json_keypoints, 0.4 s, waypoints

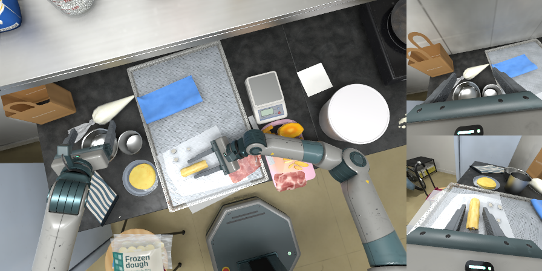R 573 201 25, -13 86 -50, 99 15 0, 51. L 770 463 222, 70 -3 -72, -5 -100 0, 110. Camera 588 154 965, 10 -2 -99, -25 -97 -1
{"right": {"points": [589.1, 97.8, 84.5, 537.9, 195.1, 24.6, 608.3, 206.0, 24.4]}, "left": {"points": [686.6, 467.2, 307.9, 767.1, 398.5, 221.7, 773.2, 528.5, 222.1]}}

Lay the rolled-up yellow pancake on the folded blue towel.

{"right": {"points": [588.7, 97.2, 84.4, 540.5, 194.9, 24.4, 605.0, 204.8, 24.2]}, "left": {"points": [686.5, 467.3, 307.9, 767.0, 398.6, 221.7, 773.1, 528.7, 222.0]}}
